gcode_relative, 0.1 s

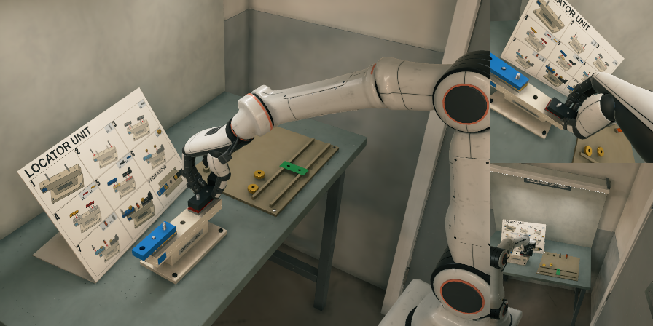R 661 66 111, 3 -4 -100, 99 13 3, 26, tips 21 43 176, 34 89 178, 9 90 178, -15 61 80, -31 59 72. Camera -33 748 882, 52 -62 -58, -76 -65 0

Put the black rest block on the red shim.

G91 G1 X0.0 Y0.0 Z-1.0 A0.0 B0.0 C0.0 S11.1
